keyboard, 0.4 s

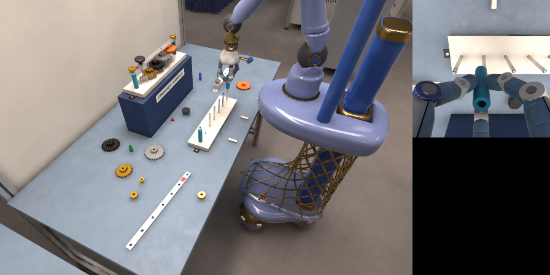R 100 638 1003, 0 100 -1, -81 -1 -59, 12, tips 0 -13 146, 12 7 146, -13 7 146. Base. Camera 822, 0 71 70, 100 0 0

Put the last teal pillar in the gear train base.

> d4 f4 w43 x12
